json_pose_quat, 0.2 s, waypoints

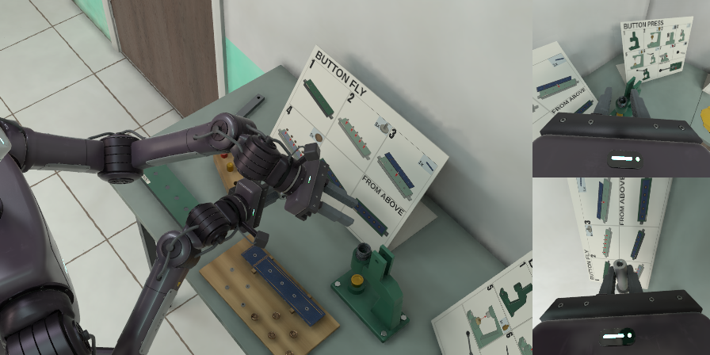R 600 18 188, 91 25 -33, -30 -15 -94, 19. L 653 -149 282, 63 -58 -51, -68 -74 0, 33. Base. Camera 165 -725 1388, 28 52 -80, 88 -47 0
{"right": {"position": [0.600, 0.018, 0.188], "rotation": [0.451, -0.664, 0.471, -0.365], "gripper": 0.019}, "left": {"position": [0.653, -0.149, 0.282], "rotation": [0.178, 0.809, -0.317, 0.461], "gripper": 0.033}, "base": [0.000, 0.000, 0.000]}

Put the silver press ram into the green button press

{"right": {"position": [0.605, 0.019, 0.199], "rotation": [0.471, -0.569, 0.596, -0.314], "gripper": 0.000}, "left": {"rotation": [0.175, 0.811, -0.321, 0.456]}, "base": [0.001, 0.000, 0.000]}
